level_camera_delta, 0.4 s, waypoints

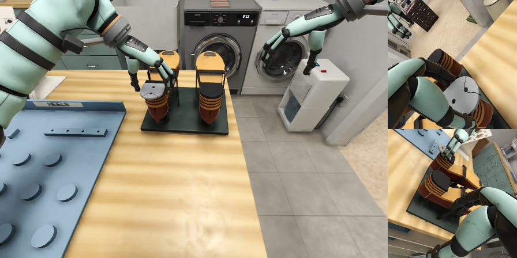R 201 182 350, -1 100 0, -93 -1 37, 71, tips 13 -3 104, 17 80 105, 4 81 105. L -100 238 350, 0 100 0, -100 0 6, 62, tips 12 -2 105, 18 -76 106, 4 -77 105. Base. Head 0 29. Camera 398, 0 74 67, 100 0 0

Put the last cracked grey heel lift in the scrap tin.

R500500500t500500500i500500500m500500500 L500498500500500500494t500498500i500502500m500506500
